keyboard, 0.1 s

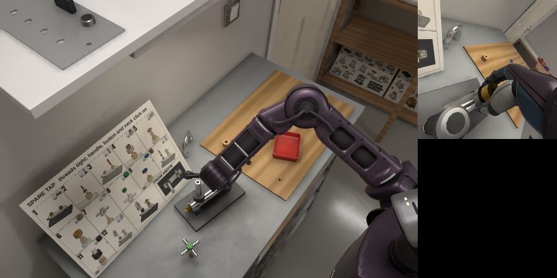R 25 878 521, 0 100 0, 30 0 95, 32, tips 13 17 105, 20 61 106, 6 61 106, -8 34 55, -18 33 50. Base. Camera 965, -1 79 61, 100 1 0

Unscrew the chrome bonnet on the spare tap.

> q11 x17 thumb 1 9 -5 index -1 -5 -2 middle 0 -5 -2 little 1 0 0
